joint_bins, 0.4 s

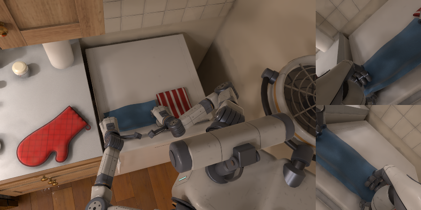R joints 3 52 -60 130 -12 -93 104, 291 -207 17, 4 -1 -100, 80 -60 4, 32, tips 15 24 124, 21 70 125, 4 70 125, -12 71 122, -27 73 109. L joints 56 21 -92 86 34 -41 38, 438 -60 16, 3 -3 -100, -68 73 -4, 32, tips 15 -23 124, 21 -71 125, 4 -71 125, -13 -71 122, -28 -73 109. Torso joints 682. Camera 228 232 1252, 7 -38 -92, -86 -48 14

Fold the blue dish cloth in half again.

128 127 128 125 127 130 129 84 128 128 128 128 128 128 128 128 128 128 128 128 128 128 128 127 126 128 125 128 130 127 87 128 128 128 128 128 128 128 128 128 128 128 128 128 128 128 128
